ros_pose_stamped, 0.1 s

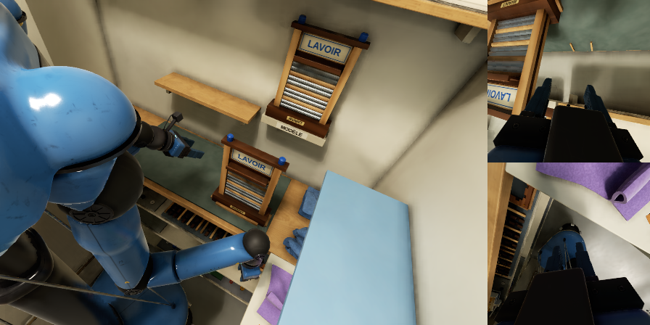R 320 -385 901, 0 0 -100, -58 -82 0, 26. L 429 9 1123, 78 -12 -61, 15 99 0, 60. Base. Camera 39 -481 1696, 59 40 -70, 67 -73 15
right_pose: {position: {x: 0.3202, y: -0.3853, z: 0.9014}, orientation: {x: -0.953, y: 0.302, z: 0.002, w: 0.001}}
right_gripper: {position: 0.0263}
left_pose: {position: {x: 0.4292, y: 0.0087, z: 1.1227}, orientation: {x: 0.068, y: 0.894, z: -0.034, w: 0.441}}
left_gripper: {position: 0.0598}
base: {forward: 0.0000, left: 0.0000, turn_left: 0.000}

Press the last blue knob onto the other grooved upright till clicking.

finished: true
